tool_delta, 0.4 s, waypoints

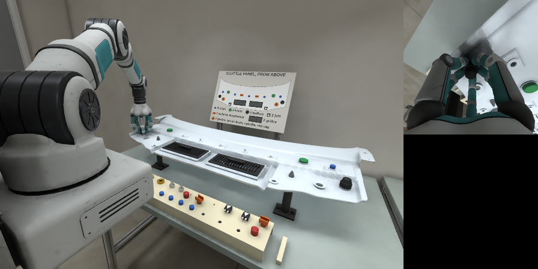R -316 326 998, 0 100 1, 79 0 -61, 27, tips 0 -21 147, 19 -10 147, 16 15 146, -9 20 147, -22 -4 147. Base. Camera 485, 0 33 95, 100 -1 0

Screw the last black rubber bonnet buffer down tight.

R500500501500500500514t500493499i508500499m502507499r494504499l494496499 B500500500
